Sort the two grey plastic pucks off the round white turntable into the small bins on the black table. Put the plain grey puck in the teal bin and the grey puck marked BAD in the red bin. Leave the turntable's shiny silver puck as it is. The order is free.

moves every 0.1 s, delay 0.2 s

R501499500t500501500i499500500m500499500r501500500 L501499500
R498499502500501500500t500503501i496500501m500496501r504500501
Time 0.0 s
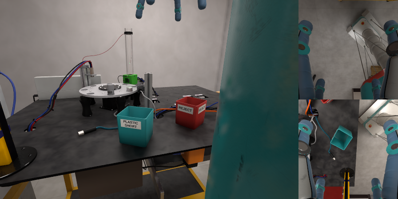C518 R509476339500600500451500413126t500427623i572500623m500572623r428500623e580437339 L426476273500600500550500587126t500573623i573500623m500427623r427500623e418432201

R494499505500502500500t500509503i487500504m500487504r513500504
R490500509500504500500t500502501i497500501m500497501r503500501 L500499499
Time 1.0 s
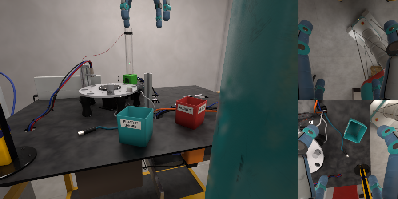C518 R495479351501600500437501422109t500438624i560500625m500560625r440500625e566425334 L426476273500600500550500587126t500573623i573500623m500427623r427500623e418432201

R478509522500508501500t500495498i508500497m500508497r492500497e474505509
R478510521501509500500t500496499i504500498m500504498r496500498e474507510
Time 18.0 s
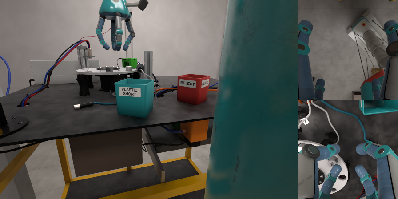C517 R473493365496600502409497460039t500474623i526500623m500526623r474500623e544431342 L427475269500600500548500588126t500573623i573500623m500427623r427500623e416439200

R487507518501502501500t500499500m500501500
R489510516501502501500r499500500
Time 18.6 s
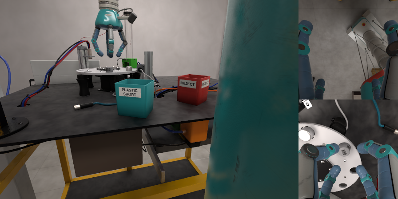C517 R464499377494600503407495464042t500472623i528500623m500528623r472500623e532435343 L427475269500600500548500588126t500573623i573500623m500427623r427500623e416439200

R499513504500502501500t500499500i501500500m500501500r499500500e499509504
R499511502i501500500m500501500r499500500
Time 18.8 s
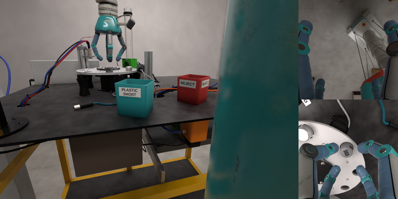C517 R463502379493600504406495465044t500471623i528500623m500528623r472500623e530437343 L427475269500600500548500588126t500573623i573500623m500427623r427500623e416439200

R500509500
R500504500501500501500
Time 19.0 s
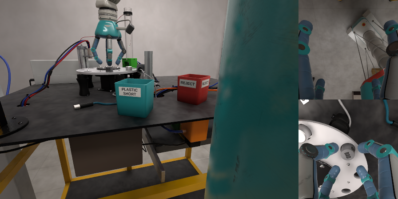C517 R463504379493600504406495466045t500471623i529500623m500529623r471500623e530439344 L427475269500600500548500588126t500573623i573500623m500427623r427500623e416439200

R501500500
hold
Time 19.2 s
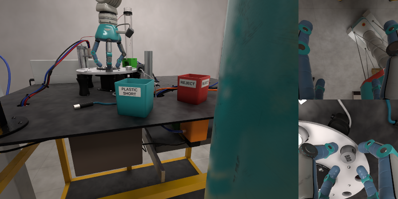C517 R462507380492600504406494467046t500470623i529500623m500529623r471500623e529440344 L427475269500600500548500588126t500573623i573500623m500427623r427500623e416439200

hold
R501500499t500503500i497500500m500497500r503500500
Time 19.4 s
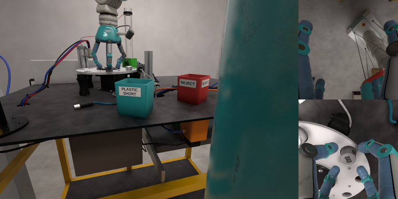C517 R462508380492600505406494467046t500470623i529500623m500530623r470500623e530440345 L427475269500600500548500588126t500573623i573500623m500427623r427500623e416439200

R501502499i495500499m500495499r505500499
R501503499i496500500m500497500r503500500
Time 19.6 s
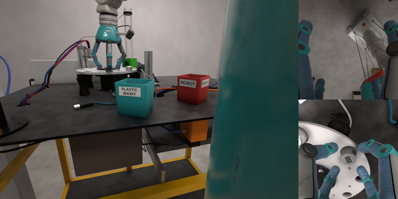C517 R462508380491600505406494467046t500470623i529500623m500530623r470500623e530440345 L427475269500600500548500588126t500573623i573500623m500427623r427500623e416439200

R501502499499500499500i499500500m500499500
R500501499t500504499i493500498m500494498r507500498
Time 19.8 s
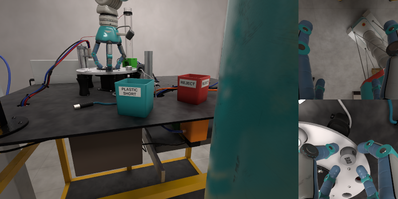C517 R462509380491600505406493467042t500472623i527500623m500528623r472500623e530440345 L427475269500600500548500588126t500573623i573500623m500427623r427500623e416439200

Rt500502500i498500500m500497500r503500500
Rt500502500i495500499m500496499r504500499
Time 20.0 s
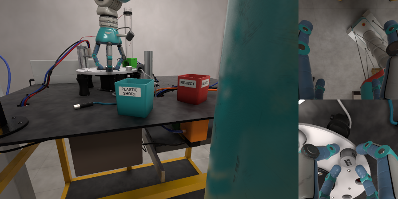C517 R462509380492600504406494467040t500473623i526500623m500526623r474500623e529440345 L427475269500600500548500588126t500573623i573500623m500427623r427500623e416439200

Rt500506498i491500497m500492497r508500497
Rt500503501i497500501m500497501r503500501
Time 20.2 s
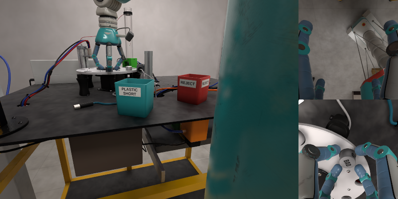C517 R462510380492600504406494467035t500475622i523500622m500523622r477500622e529440345 L427475269500600500548500588126t500573623i573500623m500427623r427500623e416439200

Rt500503501i498500502
Rt500502501i504500502m500500502r496500502
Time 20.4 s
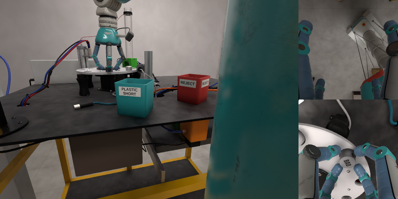C517 R462510380492600504406494467031t500477622i520500622m500521621r479500622e529440345 L427475269500600500548500588126t500573623i573500623m500427623r427500623e416439200

Rt500504500m500497500
Rt500505500m500496500r497500500
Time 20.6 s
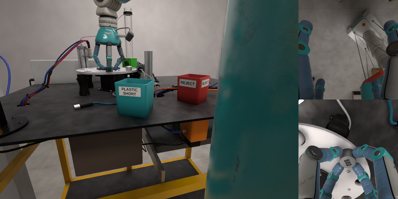C517 R462510380492600504406494467027t500479623i519500623m500520622r480500623e529440345 L427475269500600500548500588126t500573623i573500623m500427623r427500623e416439200

Rt500504500m500496500
Rt500501499i496500499m500498499r504500499
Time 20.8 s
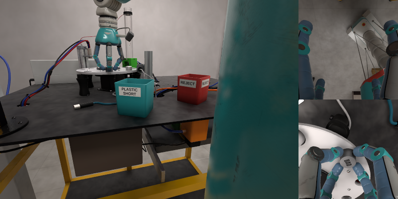C517 R462510380492600504406494467025t500481623i520500623m500519623r478500623e529440345 L427475269500600500548500588126t500573623i573500623m500427623r427500623e416439200

Rt500505497i489500496m500491495r511500496
Rt500509495i484500493m500485492r516500493
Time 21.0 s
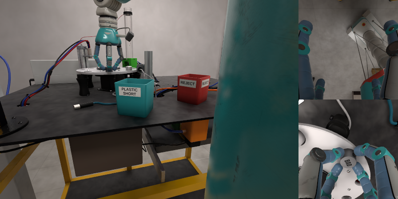C517 R462510380492600504406494467022t500483623i522500623m500518623r477500623e529440345 L427475269500600500548500588126t500573623i573500623m500427623r427500623e416439200

Rt500511495i486500493m500485492r514500493
Rm500486493r512500495
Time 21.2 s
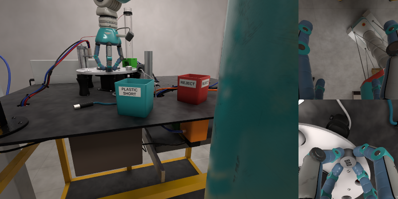C517 R462510380492600504406494467022t500482623i518500622m500517623r481500622e529440345 L427475269500600500548500588126t500573623i573500623m500427623r427500623e416439200

Rt500510495
hold
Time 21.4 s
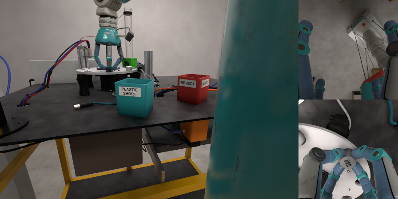C517 R462510380492600504406494467020t500483622i517500622m500516622r483500621e529440345 L427475269500600500548500588126t500573623i573500623m500427623r427500623e416439200

Ri488500494
R501498499
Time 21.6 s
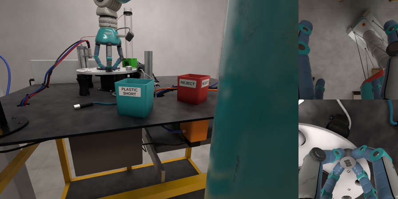C517 R462510380492600504406494467020t500483622i516500622m500516622r483500621e529440345 L427475269500600500548500588126t500573623i573500623m500427623r427500623e416439200

R501496499
R501494500
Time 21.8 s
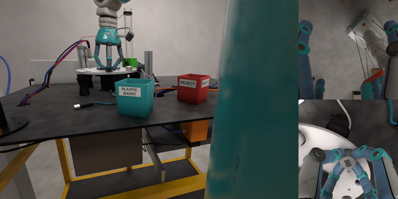C517 R462510380492600504406494467020t500483622i516500622m500516622r483500622e529440345 L427475269500600500548500588126t500573623i573500623m500427623r427500623e416439200

R501493500
R501492499
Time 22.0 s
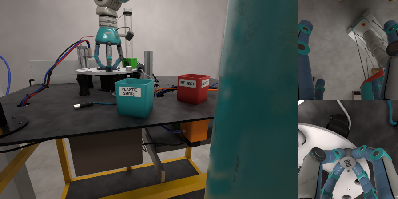C517 R462509380492600504406494467020t500483622i516500622m500516622r483500622e529440345 L427475269500600500548500588126t500573623i573500623m500427623r427500623e416439200

R501490500
R501489500
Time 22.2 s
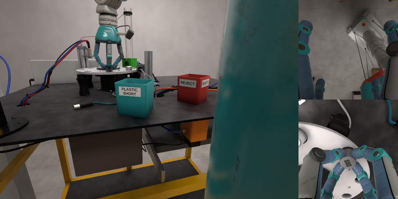C517 R462508380492600504406494467020t500483622i516500622m500516622r483500622e529440344 L427475269500600500548500588126t500573623i573500623m500427623r427500623e416439200

R502489499
R503488498
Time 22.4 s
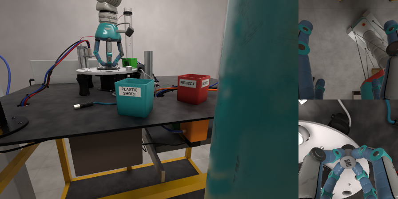C517 R462506380492600504406494467020t500483622i516500622m500516622r483500622e529439344 L427475269500600500548500588126t500573623i573500623m500427623r427500623e416439200

R505486497500501500500
R508485496500502500500
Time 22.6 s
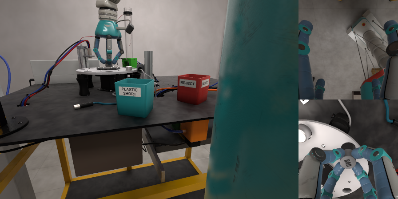C517 R463504380492600504406494467020t500483622i516500622m500516622r483500622e530439344 L427475269500600500548500588126t500573623i573500623m500427623r427500623e416439200

R511485495500502500500
R515485495499502499500e517496502
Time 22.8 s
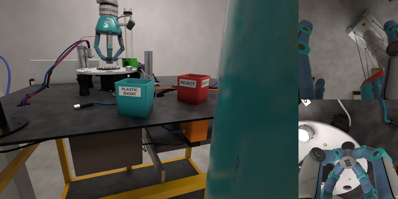C517 R464501379492600504405494468020t500483622i516500622m500516622r483500622e531437344 L427475269500600500548500588126t500573623i573500623m500427623r427500623e416439200

R518487494499502499500e520497503
R520488492e523497502
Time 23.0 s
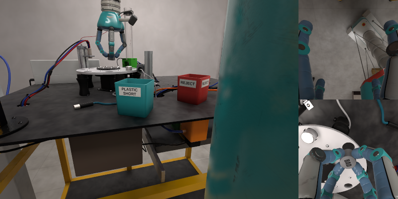C517 R466498378493600504405494469020t500483622i516500622m500516622r483500622e534436343 L427475269500600500548500588126t500573623i573500623m500427623r427500623e416439200

R523489491500502499500
R525489491500503499500
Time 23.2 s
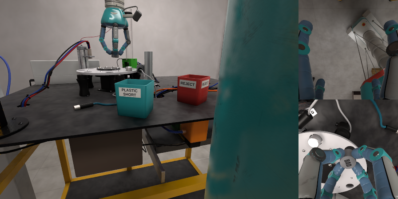C517 R470496377493600503404494471020t500483622i516500622m500516622r483500622e538436344 L427475269500600500548500588126t500573623i573500623m500427623r427500623e416439200

R527490490499503499500
R528492490499502499500
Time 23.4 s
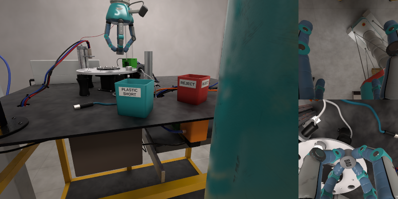C517 R475493375494600504404495472020t500483622i516500622m500516622r483500622e544435344 L427475269500600500548500588126t500573623i573500623m500427623r427500623e416439200

R529493490499502499500
R530494490499503499500
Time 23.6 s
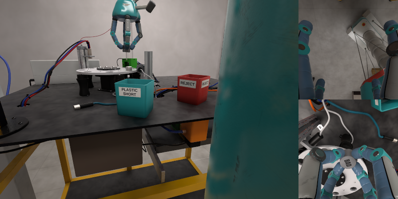C517 R481492373495600503403495475020t500483622i516500622m500516622r483500622e550435345 L427475269500600500548500588126t500573623i573500623m500427623r427500623e416439200

R530496490499503499500
R530497491499503499500
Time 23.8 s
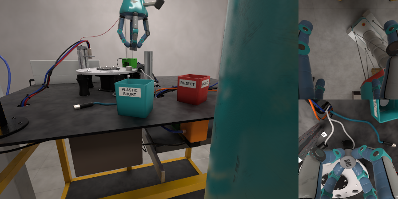C517 R488490371495600503403496476020t500483622i516500622m500516622r483500622e557436345 L427475269500600500548500588126t500573623i573500623m500427623r427500623e416439200

R531498491500503499500
R531499491500503499500
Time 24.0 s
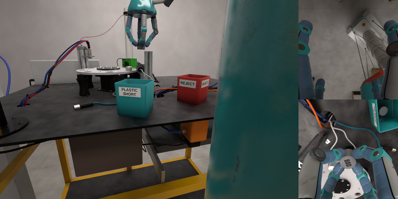C517 R494490369495600502402496478020t500483622i516500622m500516622r483500622e564440346 L427475269500600500548500588126t500573623i573500623m500427623r427500623e416439200

R530501492499503499500
R529502493499502499500
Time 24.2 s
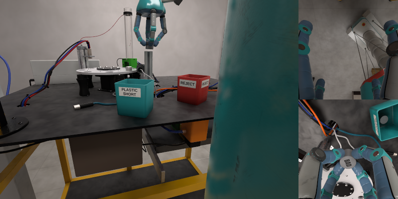C517 R501490367496600503402496481020t500483622i516500622m500516622r483500622e571445347 L427475269500600500548500588126t500573623i573500623m500427623r427500623e416439200

R529504493499502499500e521530500
R528505493499503499500
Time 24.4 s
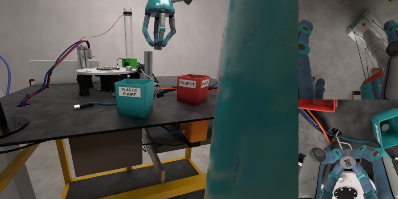C517 R507490366496600502402497483020t500483622i516500622m500516622r483500622e576452349 L427475269500600500548500588126t500573623i573500623m500427623r427500623e416439200

R528506494499503498500
R526506495500502499500e518521494
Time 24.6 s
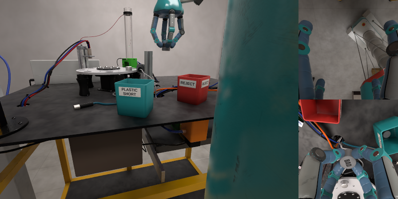C517 R513492365497600501401497485020t500483622i516500622m500516622r483500622e581459349 L427475269500600500548500588126t500573623i573500623m500427623r427500623e416439200

R524508497500502499500e518516492
R523509498499502499500e519512490
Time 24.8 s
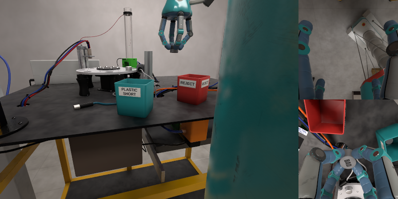C517 R519493364498600501401498486020t500483622i516500622m500516622r483500622e585465348 L427475269500600500548500588126t500573623i573500623m500427623r427500623e416439200

R521510500499502499500i489500495r512500494e516507490
R518511501499502499500e515505490
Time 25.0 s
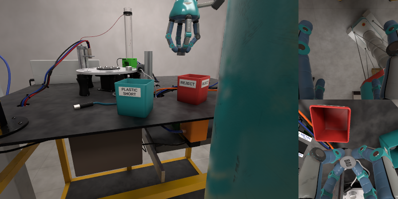C517 R524495363498600501401498488020t500483622i516500622m500516622r483500622e589469346 L427475269500600500548500588126t500573623i573500623m500427623r427500623e416439200

R514510501e512502491
R511510502500501499500e510499492
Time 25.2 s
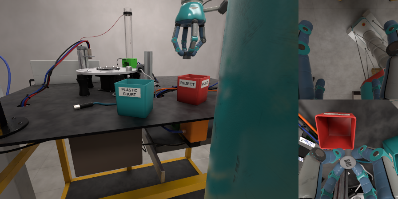C517 R529498363499600500401499490020t500483622i516500622m500516622r483500622e593471344 L427475269500600500548500588126t500573623i573500623m500427623r427500623e416439200

R509509503500502499500e508501494
R507507503e505502496
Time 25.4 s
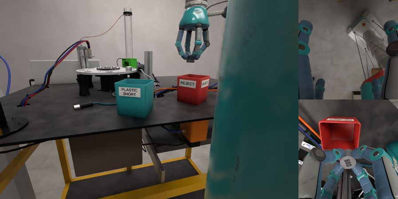C517 R532500364499600500400499490020t500483622i516500622m500516622r483500622e596472342 L427475269500600500548500588126t500573623i573500623m500427623r427500623e416439200

R504504502
hold
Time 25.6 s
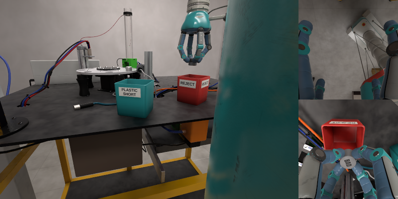C517 R533503365500600500400500492020t500483622i516500622m500516622r483500622e598472341 L427475269500600500548500588126t500573623i573500623m500427623r427500623e416439200

hold
hold
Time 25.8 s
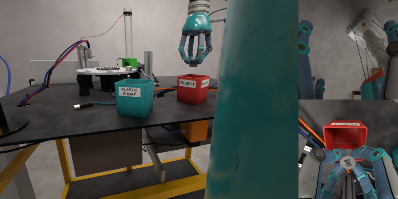C517 R534503365500600500400500492020t500483622i516500622m500516622r483500622e598472340 L427475269500600500548500588126t500573623i573500623m500427623r427500623e416439200

R502502500
R503505501
R503508501
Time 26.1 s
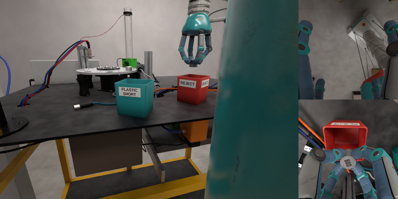C517 R534503365500600500400500492020t500483622i516500622m500516622r483500622e598472340 L427475269500600500548500588126t500573623i573500623m500427623r427500623e416439200

R502510500
R502512500
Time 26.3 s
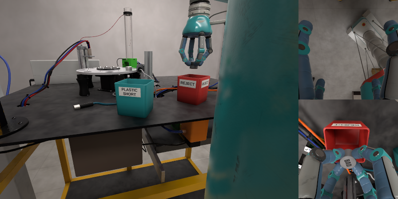C517 R534505365500600500400500492020t500483622i516500622m500516622r483500622e599473340 L427475269500600500548500588126t500573623i573500623m500427623r427500623e416439200

R502513501
R502513501
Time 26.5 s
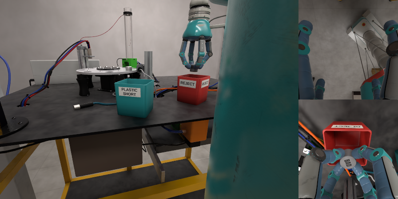C517 R535508365500600500400500492020t500483622i516500622m500516622r483500622e599473340 L427475269500600500548500588126t500573623i573500623m500427623r427500623e416439200

R501513500
R501512499
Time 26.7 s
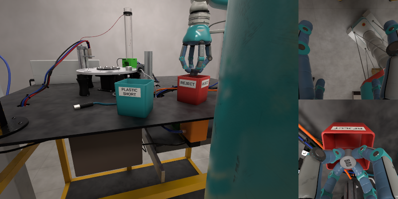C517 R535511366500600500400500492020t500483622i516500622m500516622r483500622e600474339 L427475269500600500548500588126t500573623i573500623m500427623r427500623e416439200

R501511499500501501500
R501509500
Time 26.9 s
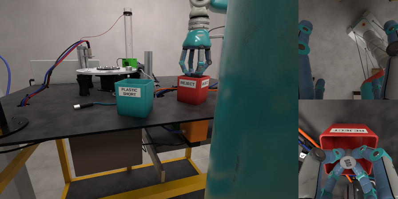C517 R535514366500600500400500492020t500483622i516500622m500516622r483500622e601475339 L427475269500600500548500588126t500573623i573500623m500427623r427500623e416439200

R501507500
hold
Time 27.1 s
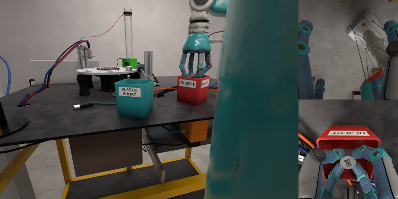C517 R535516366500600500400500493020t500483622i516500622m500516622r483500622e601476338 L427475269500600500548500588126t500573623i573500623m500427623r427500623e416439200

hold
hold
